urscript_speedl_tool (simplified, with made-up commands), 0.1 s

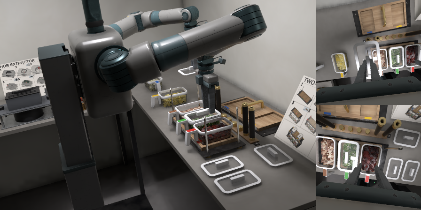R 146 640 1408, 0 100 1, 32 1 -95, 50. L 121 536 1718, 1 100 1, 32 1 -95, 13. Base. Camera 820, -5 39 92, 99 12 0

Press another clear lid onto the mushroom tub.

right: speedl(in_tool([-0.035, 0.256, 0.008, 0.00, 0.00, 0.00]), a=5)
right: rq_move(156)
left: speedl(in_tool([-0.131, 0.160, 0.120, 0.00, 0.00, 0.00]), a=5)
left: rq_move(255)
set_base([0.000, 0.000, 0.00])
